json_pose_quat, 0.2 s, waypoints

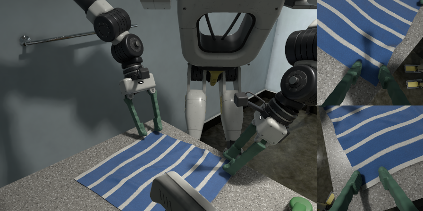R 521 -283 934, 41 29 -86, 59 -81 0, 37. L 665 -70 933, -9 -49 -87, -98 18 0, 37. Camera 1212 -224 1365, -89 -4 -45, -5 100 0
{"right": {"position": [0.521, -0.283, 0.934], "rotation": [0.078, -0.918, -0.297, -0.249], "gripper": 0.037}, "left": {"position": [0.665, -0.070, 0.933], "rotation": [0.198, 0.620, -0.741, 0.165], "gripper": 0.037}}

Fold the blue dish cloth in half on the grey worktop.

{"right": {"position": [0.521, -0.283, 0.927], "gripper": 0.025}, "left": {"position": [0.665, -0.070, 0.926], "gripper": 0.025}}
